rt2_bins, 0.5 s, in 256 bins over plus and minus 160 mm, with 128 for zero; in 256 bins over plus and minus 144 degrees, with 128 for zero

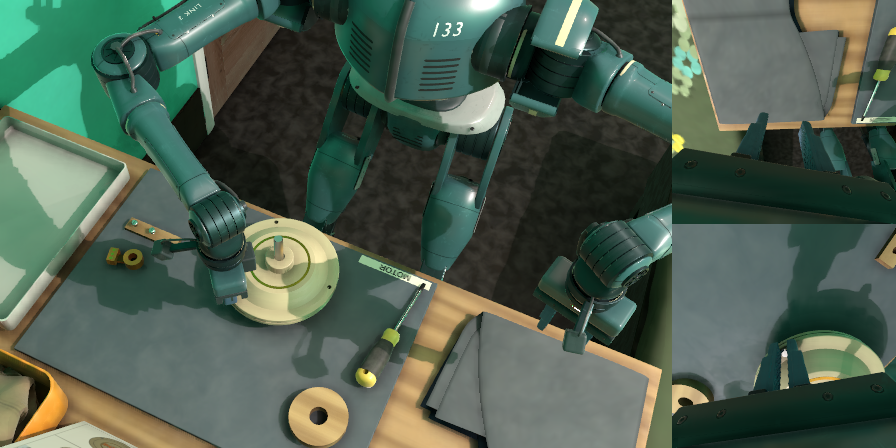R 494 -117 71, 0 -1 -100, -76 -65 0, 10. L 401 363 191, 0 0 -100, -26 -97 0, 40. Base. Camera 938 228 1104, -51 -20 -83, -42 91 4

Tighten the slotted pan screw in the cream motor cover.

0 130 130 128 128 128 161 223 128 128 128 128 128 128 162 128 128 128
